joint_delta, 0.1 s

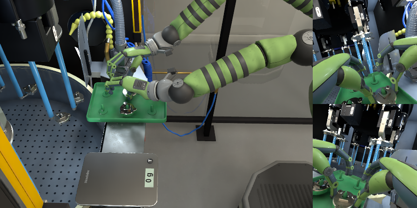R joints 10 53 1 82 -59 -30 41, 870 -189 43, 44 45 -77, 83 13 55, 55, tips 19 6 146, 23 76 144, 6 76 144. L joints -56 95 -76 76 163 33 -83, 863 -116 43, 50 -39 -78, -84 1 -54, 57, tips 19 -5 146, 23 -76 144, 6 -76 144. Torso joints 456. Camera 726 642 752, 1 -71 -71, -100 -2 0

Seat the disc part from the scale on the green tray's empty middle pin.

R502502502497499499505501t502499500i500500500m500499500 L499504495509507509504497t502497501i500500500m500500500
